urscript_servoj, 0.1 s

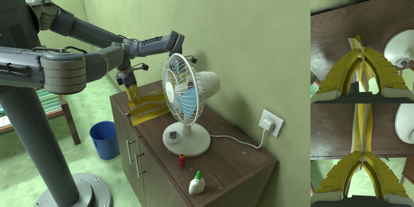R joints 87 -7 -105 93 99 -83 86, 476 213 918, 14 13 -98, 67 -74 0, 2. L joints 44 38 -31 90 101 -132 116, 644 368 913, 12 -5 -99, 67 -73 12, 3. Camera 868 -526 1485, -30 76 -58, 94 34 -3
servoj([1.5108, -0.1281, -1.8345, 1.6208, 1.7326, -1.4470, 1.4969]) # right
rq_move(250) # right
servoj([0.7764, 0.6682, -0.5401, 1.5730, 1.7586, -2.2991, 2.0333]) # left
rq_move(248) # left

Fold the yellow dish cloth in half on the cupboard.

servoj([1.5516, -0.0654, -1.8339, 1.6983, 1.7557, -1.4530, 1.5408]) # right
rq_move(243) # right
servoj([0.8192, 0.6339, -0.5724, 1.5867, 1.7899, -2.3119, 2.0684]) # left
rq_move(242) # left
